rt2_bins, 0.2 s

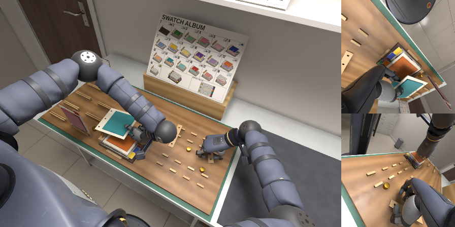R 511 -218 29, 0 0 -100, -39 92 1, 18, tips 16 24 106, 17 70 108, 6 43 74, -10 40 66, -21 39 60. L 416 108 128, 12 99 -11, -10 12 99, 1, tips 16 -40 124, 24 -56 125, 7 -56 125, -10 -42 56, -22 -42 51. Base. Camera 92 -241 748, 58 29 -76, 48 -87 3

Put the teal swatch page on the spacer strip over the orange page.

0 129 123 127 128 128 128 208 128 128 128 128 128 128 128 128 128 128 128 128 128 128 128 118 115 118 138 141 117 255 128 128 128 128 128 128 128 128 128 128 128 128 128 128 128 128 128 128
